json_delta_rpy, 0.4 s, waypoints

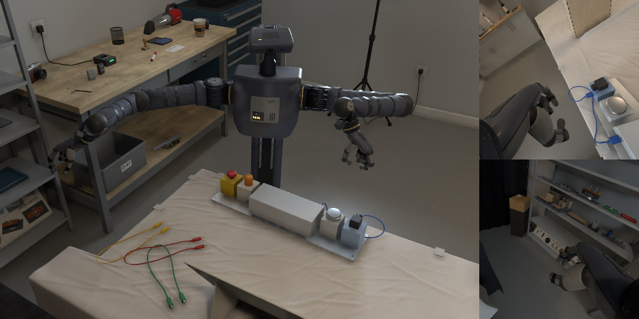R 594 -683 197, 31 -13 -94, 0 -99 14, 29, tips 21 38 125, 21 83 126, 4 83 125, -10 39 69, -21 39 61. L 444 359 218, 9 -16 -98, -32 -94 12, 16, tips 17 -25 107, 17 -69 108, 6 -43 74, -10 -40 66, -21 -39 59. Base. Camera 1745 143 1081, -82 -13 -55, -15 99 0

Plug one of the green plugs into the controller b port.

{"right": {"position": {"x": 0.8, "y": 1.5, "z": 0.7}, "rotation": {"roll": -0.1, "pitch": 0.0, "yaw": -0.1}, "thumb": {"thumb_x": -0.3, "thumb_y": -0.2, "thumb_z": -0.3}, "index": {"index_x": 0.1, "index_y": 0.6, "index_z": -0.2}, "middle": {"middle_x": -0.3, "middle_y": 0.2, "middle_z": -0.1}, "ring": {"ring_x": 0.0, "ring_y": 0.0, "ring_z": 0.3}, "little": {"little_x": -0.1, "little_y": -0.1, "little_z": 0.1}}, "left": {"position": {"x": -0.3, "y": 0.8, "z": -0.1}, "rotation": {"roll": -0.1, "pitch": -0.1, "yaw": -0.1}, "index": {"index_x": -0.3, "index_y": -0.6, "index_z": -0.2}, "middle": {"middle_x": -0.3, "middle_y": -0.2, "middle_z": -0.1}, "ring": {"ring_x": 0.0, "ring_y": -0.1, "ring_z": -0.1}, "little": {"little_x": 0.2, "little_y": 0.0, "little_z": 0.0}}, "base": {"forward": 0.4, "left": 0.0, "turn_left": 12.2}}
